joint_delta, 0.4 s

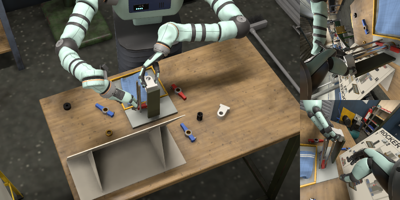R joints 76 45 -32 66 127 -104 9, 604 -160 151, -22 13 -97, 50 86 0, 43, tips 13 11 105, 18 67 105, 3 67 105. L joints 89 40 -64 113 58 -74 20, 542 -48 183, 79 8 -61, -11 99 -1, 29, tips 13 -36 103, 18 -80 106, 4 -76 105. Torso joints 210. Base. Camera 1665 -211 1549, -60 8 -79, 15 99 -1

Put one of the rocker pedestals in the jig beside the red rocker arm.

R500500500500500500500499t500499500m500500500 L442473473498406503525485t501491496i500501500m500507499 B500500500
